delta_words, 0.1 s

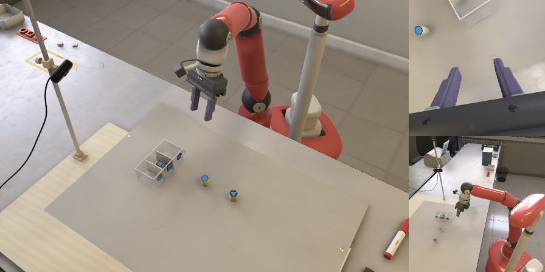R -9 755 819, -15 97 -20, -64 6 77, 50. Camera 897, 0 72 69, 100 0 0

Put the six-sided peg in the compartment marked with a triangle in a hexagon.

R right 22 down 3 near 48 tipnear 1 ccw 4 tipleft 1
